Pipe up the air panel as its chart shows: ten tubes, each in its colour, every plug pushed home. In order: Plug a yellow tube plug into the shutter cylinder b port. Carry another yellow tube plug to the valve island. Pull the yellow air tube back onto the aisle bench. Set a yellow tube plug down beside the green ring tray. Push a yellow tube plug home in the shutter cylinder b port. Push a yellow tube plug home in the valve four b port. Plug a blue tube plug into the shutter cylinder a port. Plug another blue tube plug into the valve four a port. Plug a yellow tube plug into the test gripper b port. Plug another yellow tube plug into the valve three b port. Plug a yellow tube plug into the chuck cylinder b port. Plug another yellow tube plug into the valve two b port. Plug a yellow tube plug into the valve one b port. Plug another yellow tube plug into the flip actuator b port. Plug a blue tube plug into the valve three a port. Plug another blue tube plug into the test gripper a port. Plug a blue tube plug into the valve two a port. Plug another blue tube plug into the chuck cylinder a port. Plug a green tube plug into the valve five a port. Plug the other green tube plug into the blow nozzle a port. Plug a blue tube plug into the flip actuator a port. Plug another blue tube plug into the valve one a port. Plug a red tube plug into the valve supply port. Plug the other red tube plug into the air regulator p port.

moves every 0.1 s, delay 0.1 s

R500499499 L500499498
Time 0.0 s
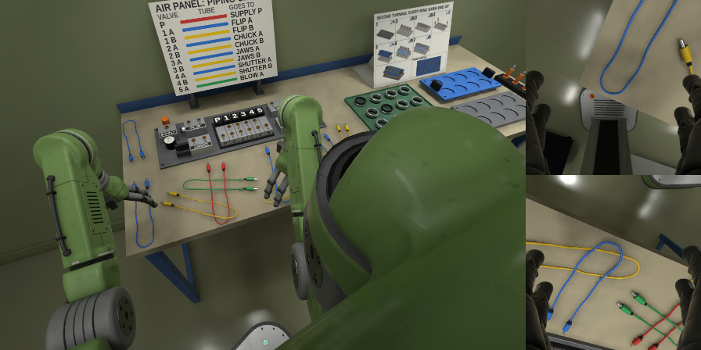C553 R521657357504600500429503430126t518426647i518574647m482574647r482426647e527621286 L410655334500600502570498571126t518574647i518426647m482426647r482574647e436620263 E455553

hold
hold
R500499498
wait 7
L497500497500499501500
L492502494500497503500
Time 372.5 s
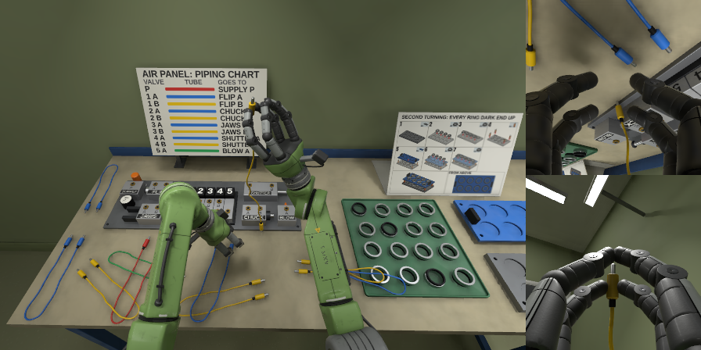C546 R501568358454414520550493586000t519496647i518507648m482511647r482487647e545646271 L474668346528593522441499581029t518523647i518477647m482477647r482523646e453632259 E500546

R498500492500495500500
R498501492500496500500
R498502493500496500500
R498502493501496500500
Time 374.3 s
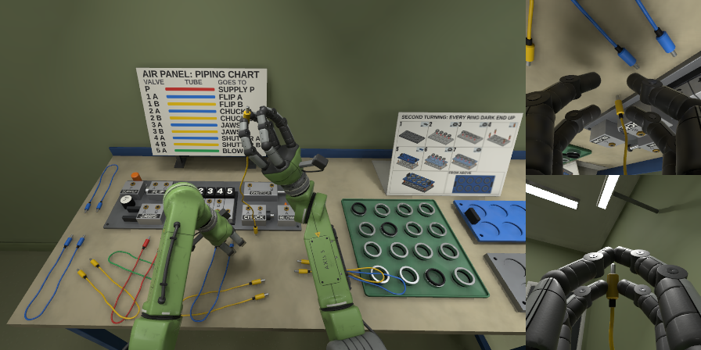C546 R499569352452414514540493592000t519496647i518507648m482511647r482487647e545647269 L476670346528594520435503576022t518519646i518481646m482480646r482520645e454631260 E500546

L509510505495489499500t500502501i500497501m500498501r500501501
L510510505496490499500i500498501
L510509506496491500500t500502501
L510508507496492500500
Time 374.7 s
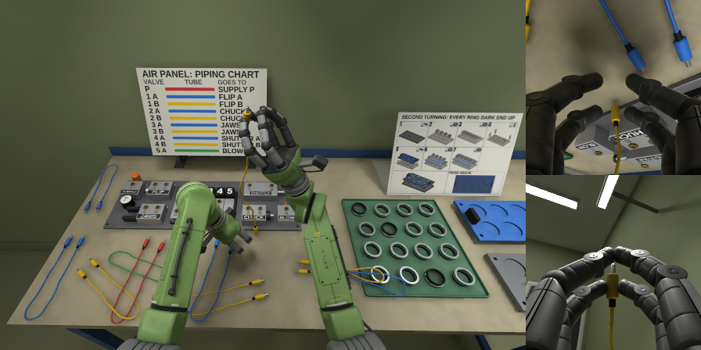C546 R499569352452414514540493592000t519496647i518507648m482511647r482487647e545647269 L480674348526595517424509565022t518519646i518481646m482481646r482519646e455631264 E500546

L510508508497493500500
L509508508498495500500
L509506508499497500500t500499500i500501500m500501500r500499500
L510505509t500497499i500505499m500504499r500496499
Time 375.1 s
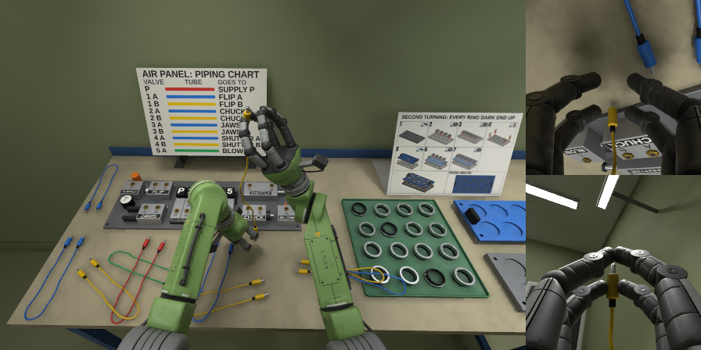C546 R499569352452414514540493592000t519496647i518507648m482511647r482487647e545647269 L484678351524596514418512556023t518520646i518481647m482480646r482520646e457631268 E500546

L509504510t500499500i500501500m500501500r500499500
L508504510t500497499i500504499m500503499r500497499
L507503509t500501501i500498501m500499501r500501501
L506502508
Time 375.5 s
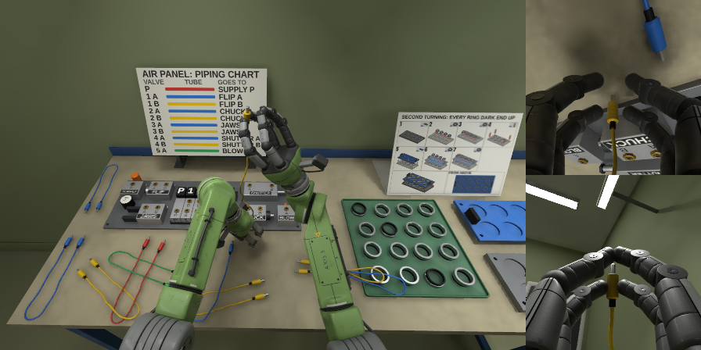C546 R499569352452414514540493592000t519496647i518507648m482511647r482487647e545647269 L488681356524596514418513556019t518518646i518483646m482482646r482518646e459630273 E500546

L504501505
L502500503i500499500
hold
L501499502500500499500r500503501
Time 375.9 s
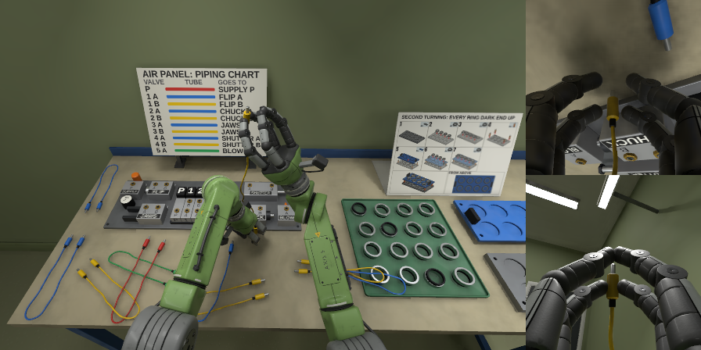C545 R499569352452414514540493592000t519496647i518507648m482511647r482487647e545647269 L489682358524596514418512555021t518519647i518481647m482481647r482516646e460630276 E500546

hold
Lr500504501
Lr500505501
hold
Lr500506501
R500500500 Lr500506501
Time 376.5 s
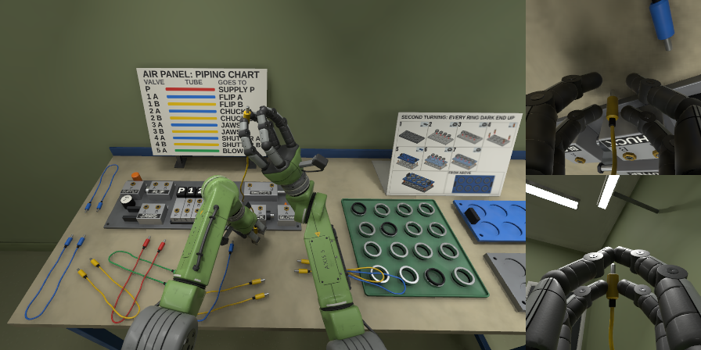C545 R499569353452414514540493592000t519496647i518507648m482511647r482487647e545647269 L489682358525596515417513554021t518519647i518481647m482481647r482517646e460630276 E500546

Lr500507501
hold
hold
Lr500507502
Lr500508502
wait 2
L501499502500499501500
L501499502500497501500r500508501
L502498501499494501500
L502498501499491501500
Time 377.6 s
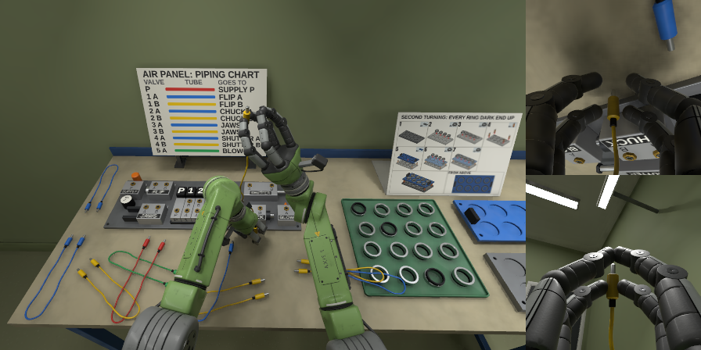C545 R499569353452414514540493592000t519496647i518507648m482511647r482487647e545647269 L490682358523596516415512552021t518519647i518481647m482481647r482518647e460630275 E500546

L501499500500491502500
L501498500500491502500
L501498499500491501500
L501499499499492501500r500503501
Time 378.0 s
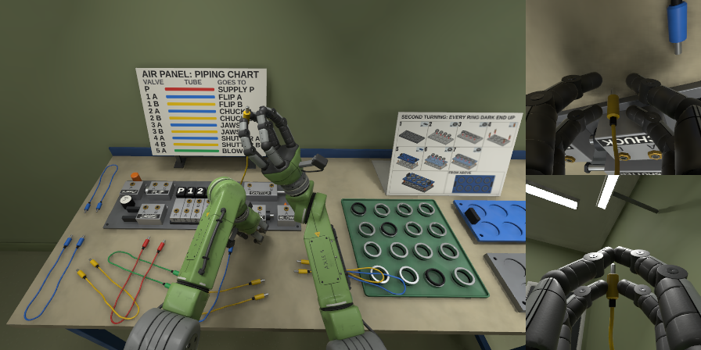C546 R499569352452414514540493592000t519496647i518507648m482511647r482487647e545647269 L491681358519597518409510541021t518519647i518481647m482481647r482522647e461630274 E500546

L502500498499492502500r500501501
L502499498499491502500r500495500
L502499498500492501500r500494499
L501499498500494501500
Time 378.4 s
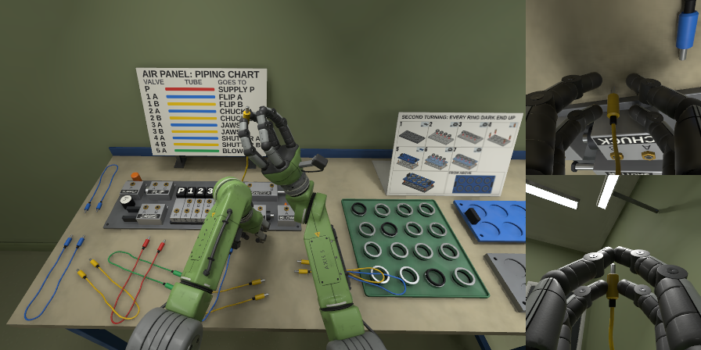C546 R499569352452414514540493592000t519496647i518507648m482511647r482487647e545647269 L492681357515597519405509529021t518519647i518481647m482481647r482524648e462629274 E500546

Lr500497499
hold
hold
hold
Lt500494500i500506500m500505500r500494500
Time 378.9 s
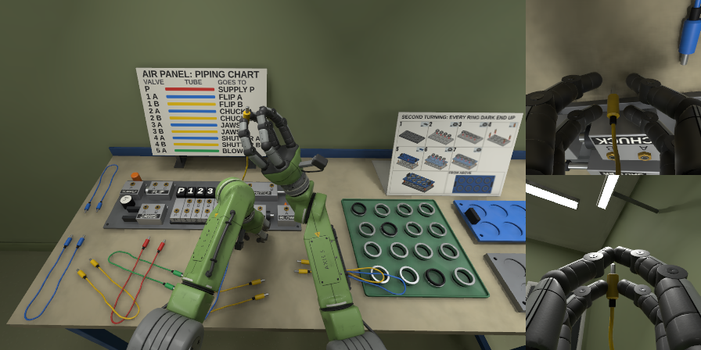C546 R499569352452414514540493592000t519496647i518507648m482511647r482487647e545647269 L492681357513597519403508524022t518519647i518481647m482481647r482519647e462629273 E500546

hold
Lt500494500i500506500m500506500r500494500
Lt500494500i500506500m500506500r500494500
Lt500494500i500506500m500506500r500494500
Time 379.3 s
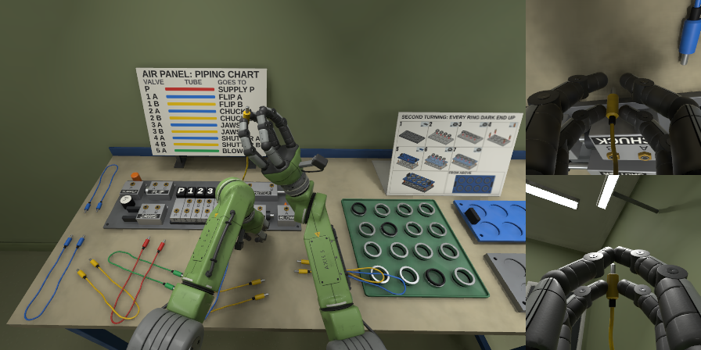C546 R499569352452414514540493592000t519496647i518507648m482511647r482487647e545647269 L492681357513597519403508524009t518512647i518487647m482486647r482513647e462629273 E500546

Lt500494500i500506500m500501500r500499500
Lt500495500i500506500m500500499r500500499
Lt500497498i500505498m500508497r500492497
Lt500494496i500509495m500513495r500486495
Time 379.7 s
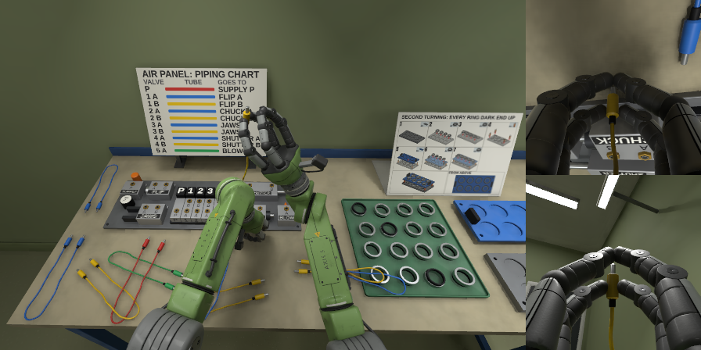C546 R499569352452414514540493592000t519496647i518507648m482511647r482487647e545647269 L492681357513597519403508524000t518506647i518493648m482487647r482513647e462629273 E500546

Lm500513495r500486495
hold
Lr500488495
hold
R501500499500500499500
R502502500500501496500
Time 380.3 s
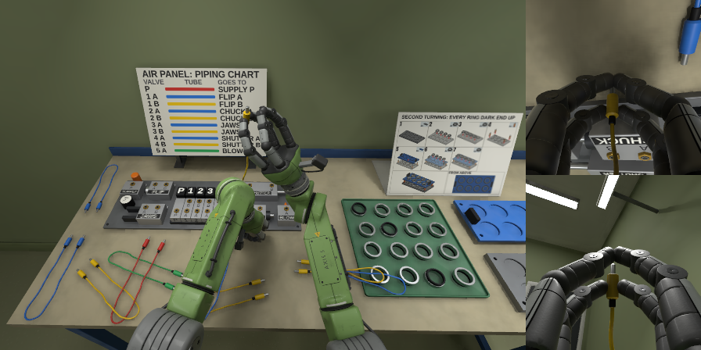C546 R499569352451414514540493592000t519496647i518507648m482511647r482487647e545647269 L492681357513597519403508524000t518506646i518494646m482488647r482511647e462629273 E500546

R504504501500503492500
R505506502499506488500
R506508503499507486500
R507508504500508484500
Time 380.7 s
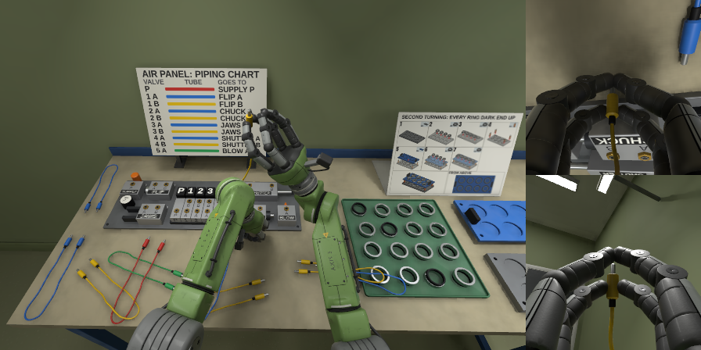C546 R500572354442421518544489589000t519496647i518507648m482511647r482487647e547647268 L492681357513597519403508524000t518506646i518494646m482488647r482511647e462629273 E500546

R507509505501508483500
R507509505501508484500
R507509505501507484500e506500504 L500498499
R506509506502507484500 L500496499
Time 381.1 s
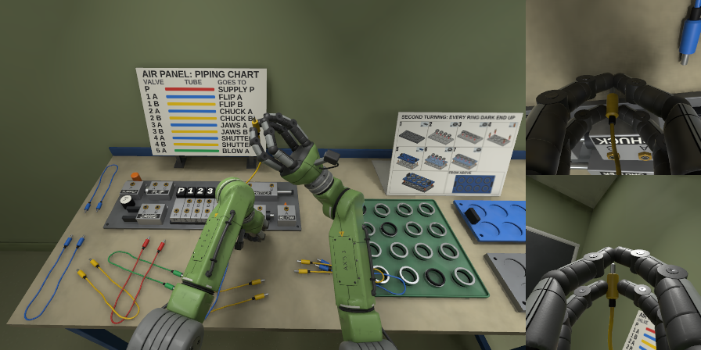C546 R502576356428436525550477584000t519496647i518507648m482511647r482487647e550647267 L492681357513597519403508524000t518506646i518494646m482488647r482511647e462629273 E500546

R506509506503507483500 L500494499
R506509506503507483500 L500492499500501500500
R506510505503507484500 L499492498
R505510505504507484500 L499490498501501501500
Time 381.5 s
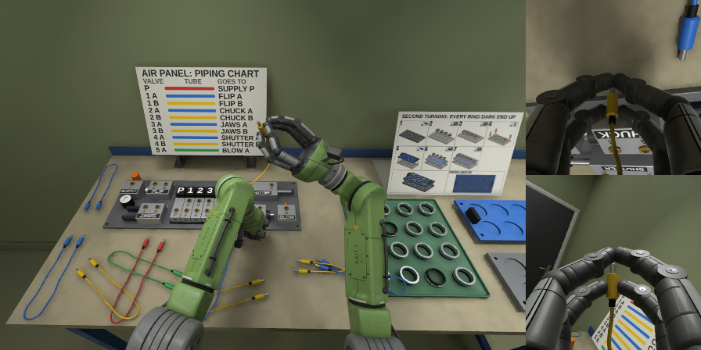C546 R504581360417454531550462577000t519496647i518507648m482511647r482487647e552646269 L492678357513597519403508525000t518506646i518494646m482488647r482511647e462628273 E500546

R504510506505507484500 L499488498501501501500
R504510506506506484500 L499487498
R505510507507506484500 L498486499501502500500
R504511507507506484500 L498486499501502501500
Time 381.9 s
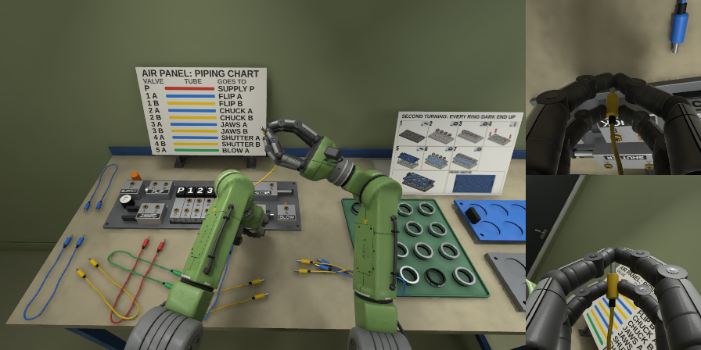C546 R506586363411473537546442568000t519496647i518507648m482511647r482487647e554644272 L491672356512597520404507527000t518506646i518494646m482488647r482511647e462626273 E500546

R504511507507506484500 L497486499501502501500
R504510506508505484500 L497486499
R504510506508505484500 L496487499501502501500
R503510506509505484500 L496487500501502501500
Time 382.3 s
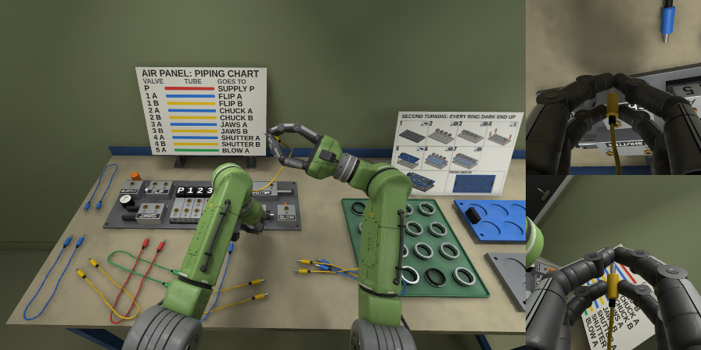C546 R508591366410487541537428559000t519496647i518507648m482511647r482487647e555643274 L490668356512597521404506529000t518506646i518494646m482488647r482511647e462625273 E500546

R503510506509504485500 L495488501501502501500
R503509506509503485500 L493489502501502501500
R503510506509503485500 L491490503501502501500
R503510506510503485500 L491490504501502500500
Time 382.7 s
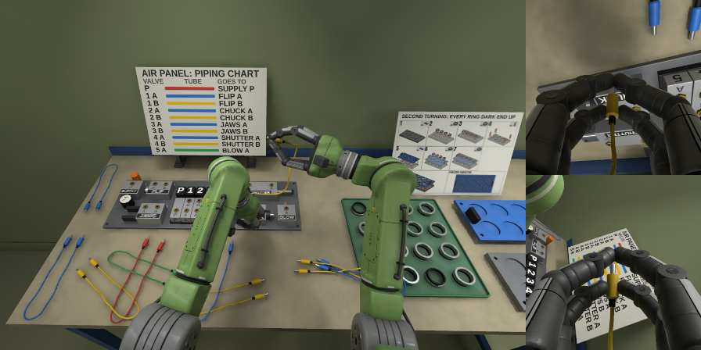C546 R509596369411501545523414546000t519496647i518507648m482511647r482487647e556642276 L488663357511597522405503532000t518506646i518494646m482488647r482511647e461624274 E500546

R503510506510503485500 L491491505501502500500
R503509506510502485500 L490492505501502501500
R503510506509502484500 L490493505501502501500
R502510507509501484500 L490493505
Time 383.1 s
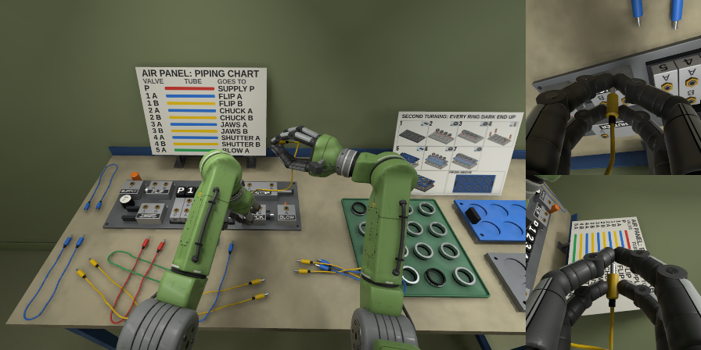C546 R510602372414513549504406533000t519496647i518507648m482511647r482487647e556641278 L484660360511597523406502535000t518506646i518494646m482488647r482511647e461622275 E500546

R502510507510501485500 L490493506501501500500
R502511507510500485500 L489494506501502500500
R501511507509500485500 L489495506
R501511507509499485500 L489494506501501501500
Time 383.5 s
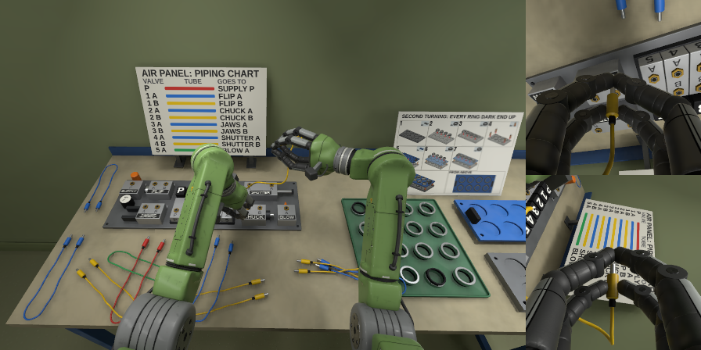C546 R512607376418525552483403519000t519496647i518507648m482510647r482487647e556640280 L480657363512596524407502537000t518506646i518494646m482488647r482511647e459621277 E500546

R502512507509499484500 L489495507501501501500
R502512508509498484500 L489496506
R502512508509498484500 L490496506501501500500
R501512508509497485500 L489496507501501500500
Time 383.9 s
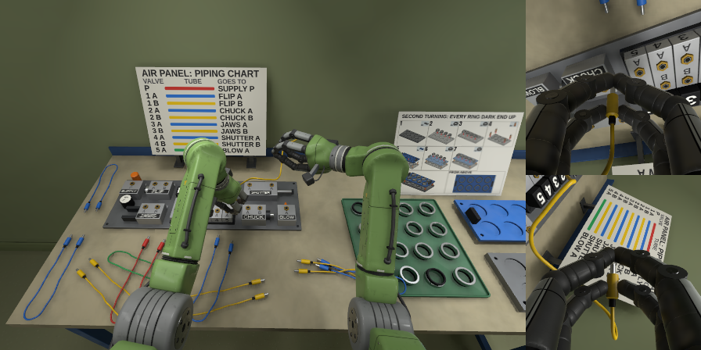C546 R512613380424535554462408506000t519496647i518507648m482510647r482487647e555639282 L475656366511596524408501538000t518506646i518494646m482488647r482511647e458620280 E500546

R501512507509497485500 L489496507501501501500
R501513507508496484500 L490496507501501501500
R501513508508496484500 L490497507
R501513509508496484500 L490498507501501500500
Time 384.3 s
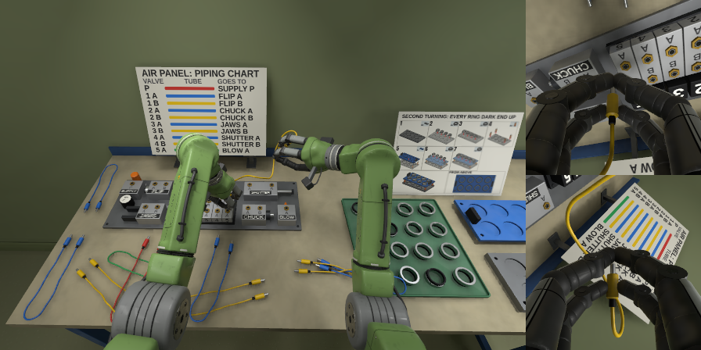C546 R513619383430545555442419493000t519496647i518507648m482510647r482487647e554638285 L471654370511596525408500540000t518506646i518494646m482488647r482511647e457619282 E500546

R500515509508495484500 L490499507
R500514510508494485500 L490499508
R500514510507494485500 L490500508
R501515509507494485500 L492504507500500501500
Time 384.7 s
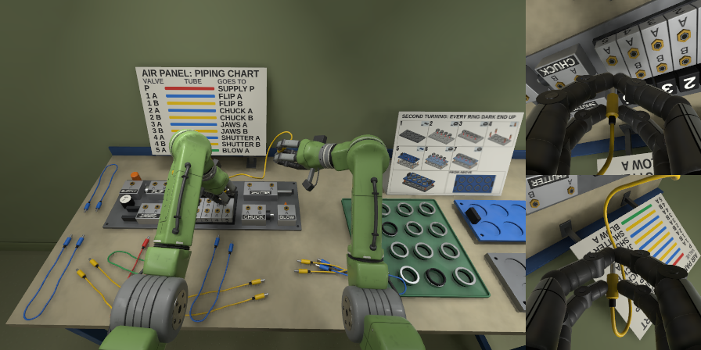C546 R514626388436553556427435479000t519496647i518507648m482510647r482487647e553637287 L467654373511596526409500540000t518506646i518494646m482488647r482511647e456618285 E500546

R501516509507493485500 L492505507
R500515509507493485500 L493506507
R500515510507493485500 L493507507501500500500
R500516510506492485500 L493508507
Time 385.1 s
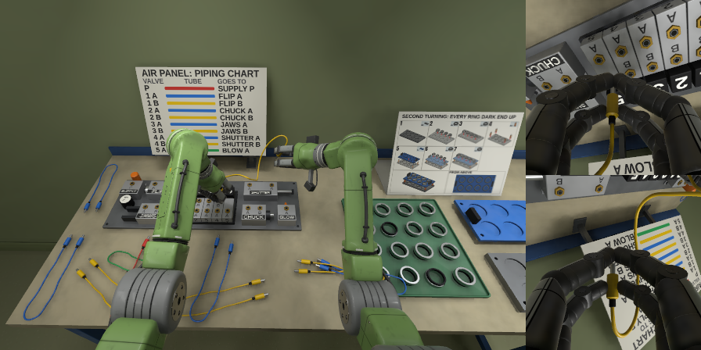C546 R514633392443561555418455465000t519496647i518507648m482510647r482487647e552636290 L464657377510596525409499541000t518506646i518494646m482488647r482511647e455618288 E500546

R500516510506492485500 L494507506
R500516510506491486500 L495508505
R501517510506491486500 L496507505
R501517511506491486500 L496507504
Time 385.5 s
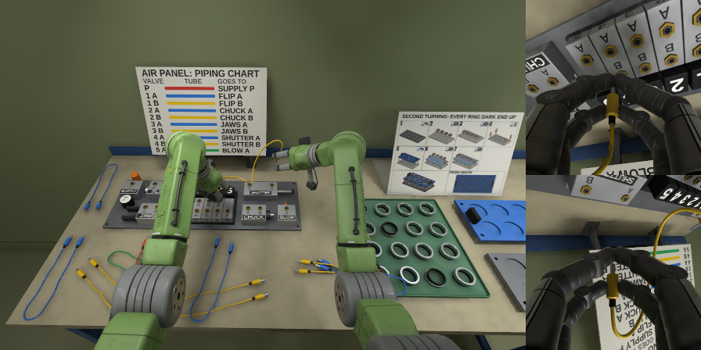C546 R515641397450567554416476451000t519496647i518507648m482510647r482487647e550634293 L461661380510596526409499541000t518506646i518494646m482488647r482511647e454619290 E500546

R500517510505491486500 L497506503
R499515509504491488500 L497505502
R500513508504492490500 L498504502
R500510506503494492500 L498504502
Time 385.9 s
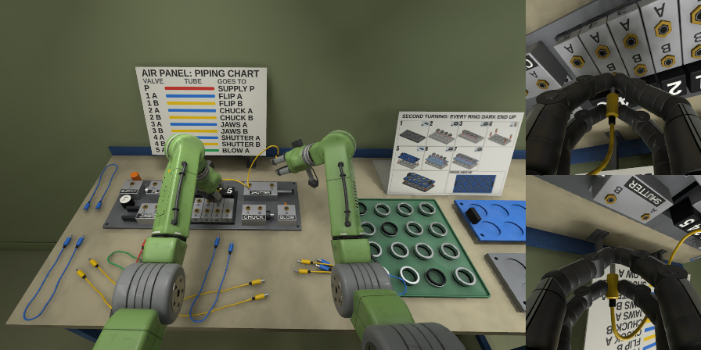C546 R515649402455573552421495439000t519496647i518507648m482510647r482487647e549632297 L460663382510596526409499541000t518506646i518494646m482488647r482511647e453619291 E500546

R500505503502496494500 L499503501
R500502500501498497500
R500499499
hold
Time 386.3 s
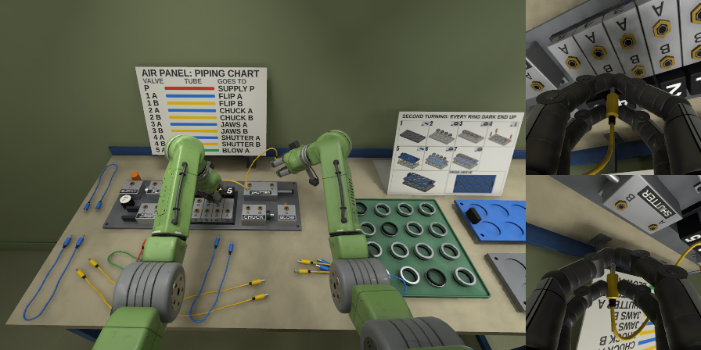C546 R516651403458575552424502435000t519496647i518507648m482510647r482487647e548631298 L459665382510596526409499541000t518506646i518494646m482488647r482511647e453619291 E500546

hold
L500499499
hold
hold
R500498499
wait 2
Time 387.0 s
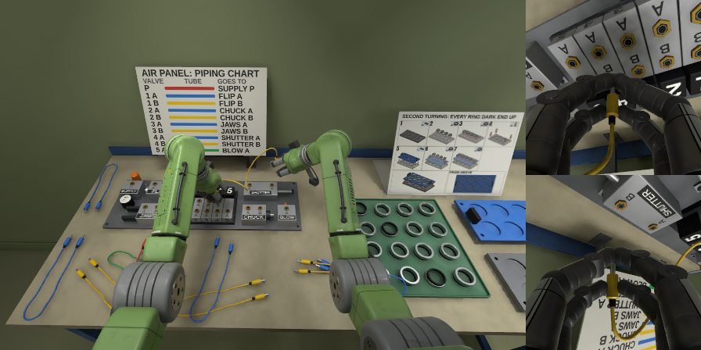C546 R515651403458574552424502435000t519496647i518507648m482510647r482487647e548631299 L459665382510596526409499541000t518506646i518494646m482488647r482511647e453619292 E500546

hold
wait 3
Re500495499 L500502498503500500500e499500496
L500505498505501499500
L499506497506502497500
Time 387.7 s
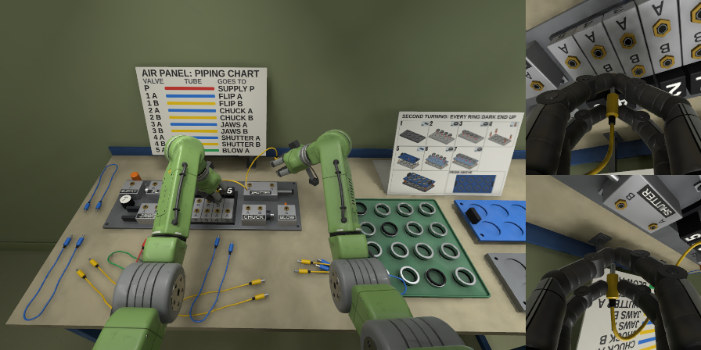C546 R515651403458575552424502435000t519496647i518507648m482510647r482487647e548631298 L459665382510596527409498541000t518506646i518494646m482488647r482511647e453620291 E500546

L499506497506501497500
hold
L500501499
hold
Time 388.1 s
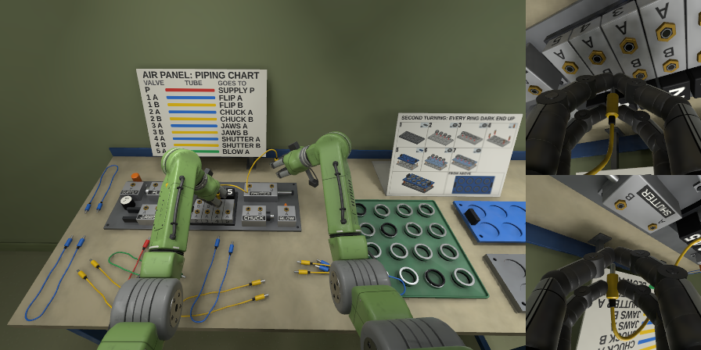C546 R515652403458574552424502435000t519496647i518507648m482510647r482487647e548631298 L459669382514593534409498542000t518506646i518494646m482488647r482511647e452624286 E500546

hold
hold
hold
hold
hold
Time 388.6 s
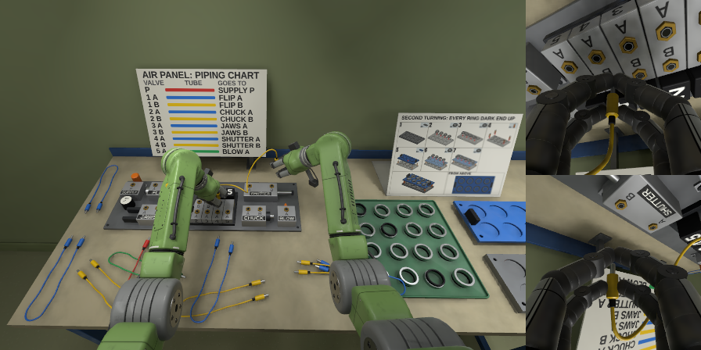C546 R515652403458574552424502435000t519496647i518507648m482510647r482487647e548631298 L459669382514593534409498542000t518506646i518494646m482488647r482511647e452624286 E500546

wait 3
L500500498
hold
L500502498
L500503498
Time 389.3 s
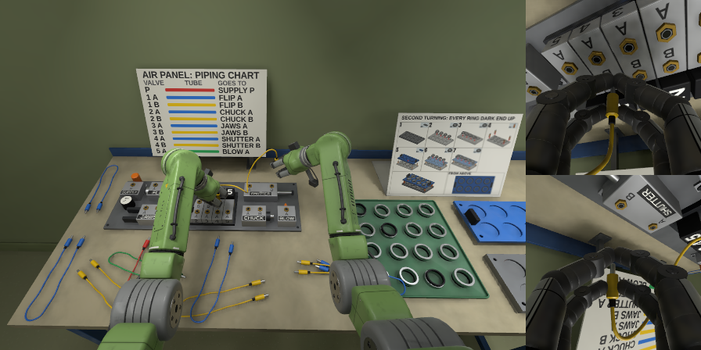C546 R515652403458574552424502435000t519496647i518507648m482510647r482487647e548631298 L459669382514593534409498542000t518506646i518494646m482488647r482511647e452625286 E500546

L500503499
L500502499
L500503499
hold
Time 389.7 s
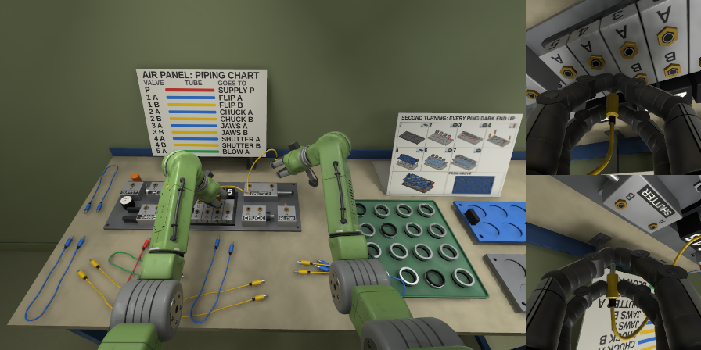C546 R515652403458574552424502435000t519496647i518507648m482510647r482487647e548631298 L459671382514593534409498542000t518506646i518494646m482488647r482511647e452625286 E500546

L500501499
L500501499
hold
hold
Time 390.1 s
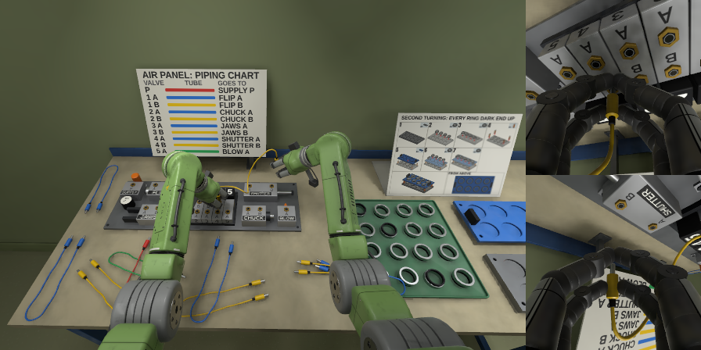C546 R515652404458574552424502435000t519496647i518507648m482511647r482487647e548631298 L459671382514593534409498542000t518506646i518494646m482488647r482511647e452625286 E500546

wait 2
L500502498
L500504498
L500506499
L500506499
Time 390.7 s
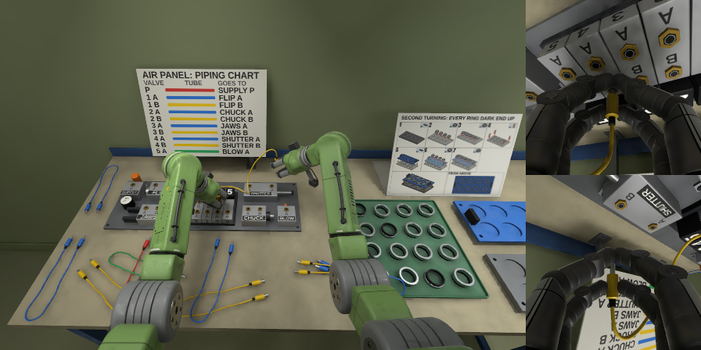C546 R515652404458574552424502435000t519496647i518507648m482511647r482487647e548631299 L459672382514593534409498542000t518506646i518494646m482488647r482510647e452626286 E500546

L500505499
hold
hold
hold
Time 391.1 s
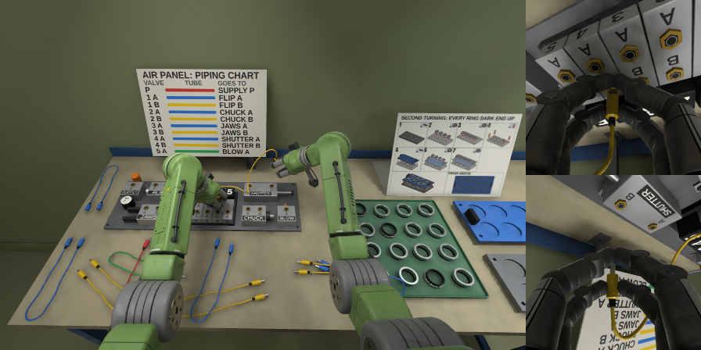C546 R515652404458574552424502435000t519496647i518507648m482511647r482487647e548631299 L459673383514593535409498542000t518506646i518494646m482488647r482510647e452626286 E500546

L500501498
L500500498
L500500498t500499499i500503498m500508497r500493497
Lt500506500i500496500m500501499r500500499
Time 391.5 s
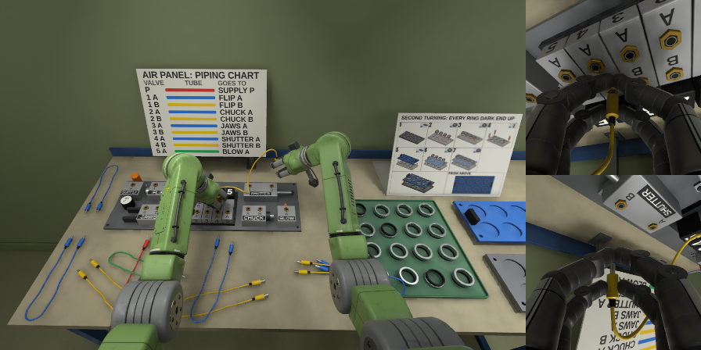C546 R515652404458574552424502435000t519496647i518507648m482511647r482487647e548631299 L459672382514593534409498542000t518506646i518494646m482488647r482510647e452626286 E500546

Lt500510501i500490501m500496500r500505500
Lt500509501m500495500r500506500
Lr500505500
Li500494501m500498500
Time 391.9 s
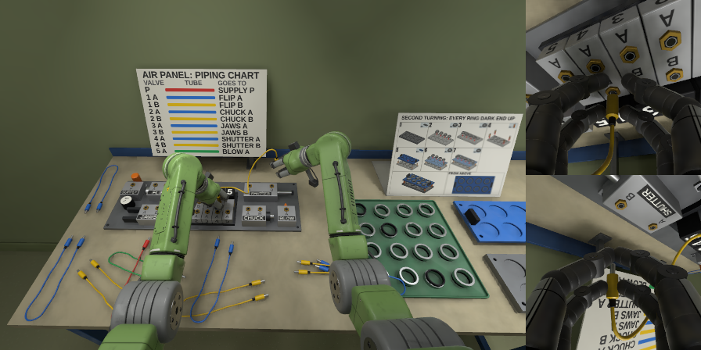C546 R515652403458575552424502435000t519496647i518507648m482511647r482487647e548631298 L459672382514593534409498542012t518516647i518488646m482484647r482515647e452626286 E500546

Li500494501r500501500
Li500493501
Lr500499500
Li500493502
hold
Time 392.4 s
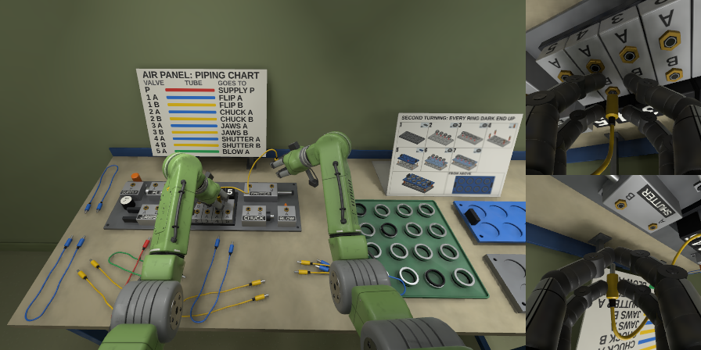C546 R515652403458574552424502435000t519496647i518507648m482510647r482487647e548631298 L459672382514593534409498542016t518516647i518484646m482483647r482517647e452626286 E500546

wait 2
Li500496502
L500500499499500500500
L500498499497500502500
L500497498494500503500
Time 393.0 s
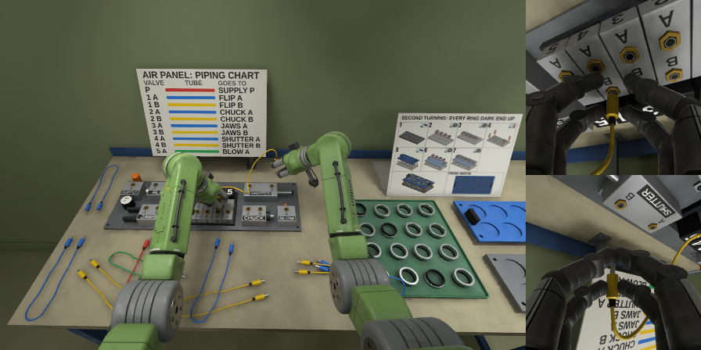C546 R515652404458574552424502435000t519496647i518507648m482511647r482487647e548631299 L459672382514593533409498542018t518516647i518483646m482483647r482516647e452625286 E500546

L501496498493499503500
L501495498493499503500i500501500
L500495498494499504500i500503499
L500496498495499503500
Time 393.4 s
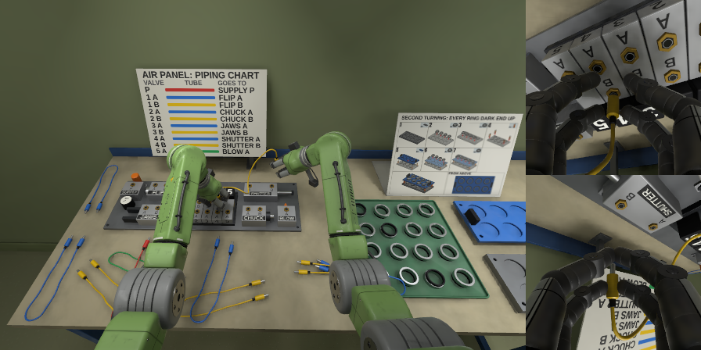C546 R515652403458575552424502435000t519496647i518507648m482511647r482487647e548631298 L459671381509597524409498541021t518516647i518480648m482483647r482516647e453621291 E500546

Li500503499
hold
hold
hold
hold
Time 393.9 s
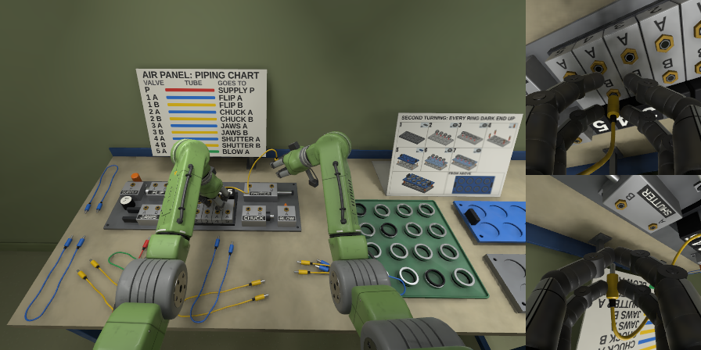C546 R515652403458574552424502435000t519496647i518507648m482510647r482487647e548631298 L459670381507598520409498541017t518516647i518483647m482483647r482516647e454619293 E500546

Lt500494500i500505500m500505500r500495500
hold
Lt500494500i500505500m500505500r500495500
Lt500494500i500506500r500499500
Lt500495500i500505500m500501500
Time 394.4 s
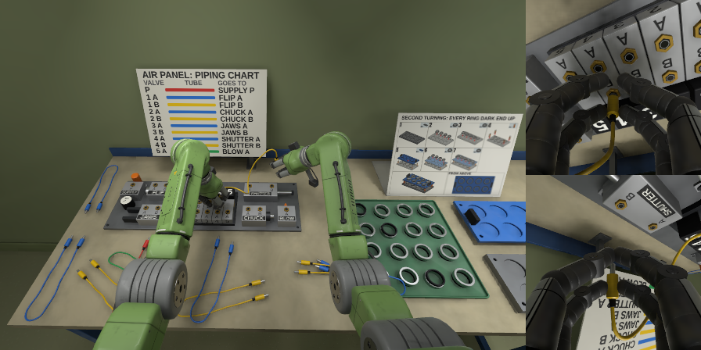C546 R515652403458574552424502435000t519496647i518507648m482510647r482487647e548631298 L459670381507598520409498541004t518509647i518489647m482487647r482513647e454619293 E500546

Lt500495500i500506500
L500500499t500497499i500504498m500506498r500494498
L500502499t500490494i500515492m500518492r500482492
L500504499t500482489i500527483m500530484r500470484
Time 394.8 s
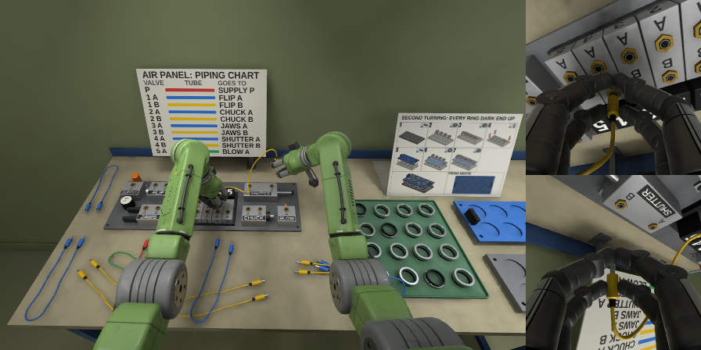C546 R515652403458574552424502435000t519496647i518507648m482511647r482487647e548631298 L459670381507598520409498541000t518505646i518493646m482488647r482512647e454619293 E500546

L500505499t500476484i500534476m500537476r500463476
L500507498
L500508498r500464477
L500510498
